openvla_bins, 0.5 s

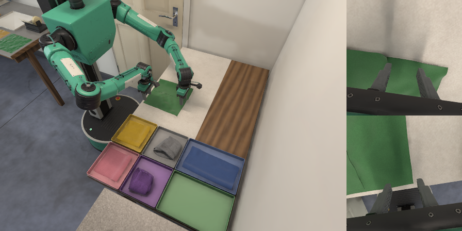R -167 -128 1304, 0 61 79, -42 72 -56, 49. L 63 -98 1303, -1 63 77, -42 70 -58, 50. Base. Camera 1013, 0 -61 -79

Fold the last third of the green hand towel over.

126 142 146 132 130 127 114 98 167 108 136 132 125 115 128 128 128
